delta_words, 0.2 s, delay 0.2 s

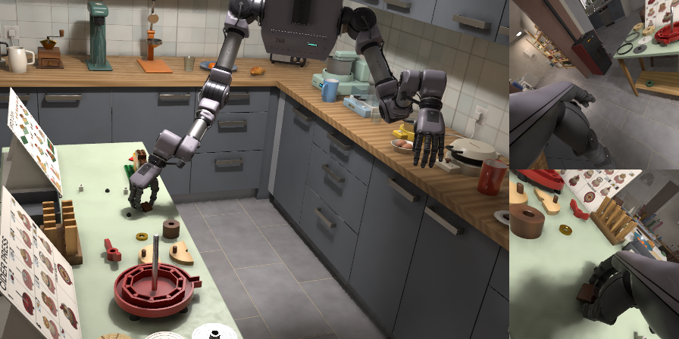R -280 873 1614, 0 100 0, -64 0 -77, 36, tips 15 21 124, 23 72 125, 5 71 125, -11 40 66, -27 38 60. L 538 551 1476, 0 100 0, 16 0 99, 96, tips 15 12 123, 26 -105 124, 5 -106 125, -16 -106 122, -40 -102 103. Base. Camera 1730, 4 40 92, 99 -10 0

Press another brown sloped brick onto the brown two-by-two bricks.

R down 1 away 1 close 10t500506500i500495500m500493500r500500500l500500500 B500500500
